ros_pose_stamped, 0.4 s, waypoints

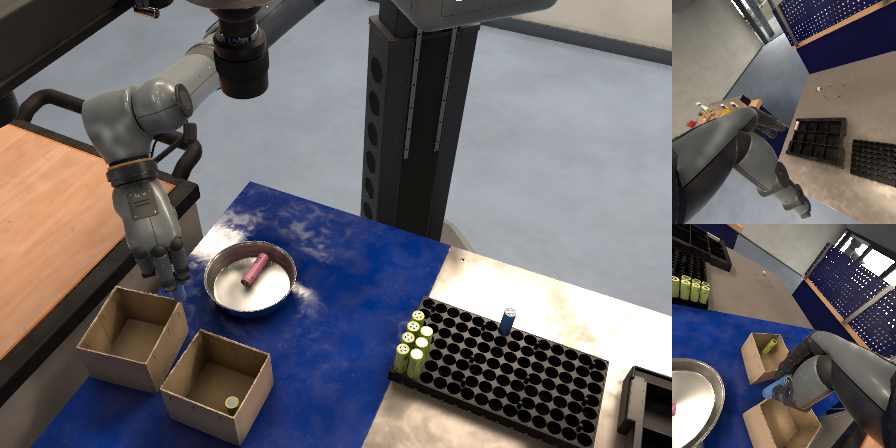R 379 -626 159, 8 2 -100, 100 1 8, 8, tips 17 32 123, 24 55 124, 6 58 124, -14 43 56. L 606 -1 479, 0 0 -100, -100 0 0, 96, tips 17 13 122, 29 -106 123, 6 -107 125, -18 -107 121. Camera 993 -623 841, -65 25 -71, 35 94 1
right_pose: {position: {x: 0.3794, y: -0.6264, z: 0.1591}, orientation: {x: 0.704, y: 0.709, z: 0.035, w: 0.023}}
right_gripper: {position: 0.0082}
right_thumb: {thumb_x: 0.0166, thumb_y: 0.0317, thumb_z: 0.1234}
right_index: {index_x: 0.0242, index_y: 0.0551, index_z: 0.1244}
right_middle: {middle_x: 0.0056, middle_y: 0.0576, middle_z: 0.1243}
right_ring: {ring_x: -0.0136, ring_y: 0.0429, ring_z: 0.0564}
left_pose: {position: {x: 0.6062, y: -0.0008, z: 0.4790}, orientation: {x: 0.707, y: -0.707, z: 0.000, w: 0.000}}
left_gripper: {position: 0.0960}
left_thumb: {thumb_x: 0.0168, thumb_y: 0.0126, thumb_z: 0.1220}
left_index: {index_x: 0.0291, index_y: -0.1060, index_z: 0.1235}
left_middle: {middle_x: 0.0056, middle_y: -0.1069, middle_z: 0.1246}
left_ring: {ring_x: -0.0180, ring_y: -0.1070, ring_z: 0.1210}

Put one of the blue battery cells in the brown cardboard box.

right_pose: {position: {x: 0.3629, y: -0.7050, z: 0.1583}, orientation: {x: 0.760, y: 0.649, z: 0.024, w: 0.028}}
right_gripper: {position: 0.0000}
right_thumb: {thumb_x: 0.0196, thumb_y: 0.0564, thumb_z: 0.1135}
right_index: {index_x: 0.0232, index_y: 0.0430, index_z: 0.1194}
right_middle: {middle_x: 0.0056, middle_y: 0.0446, middle_z: 0.1174}
right_ring: {ring_x: -0.0135, ring_y: 0.0430, ring_z: 0.0564}
left_pose: {position: {x: 0.6063, y: -0.0007, z: 0.4790}, orientation: {x: 0.707, y: -0.707, z: 0.000, w: 0.000}}
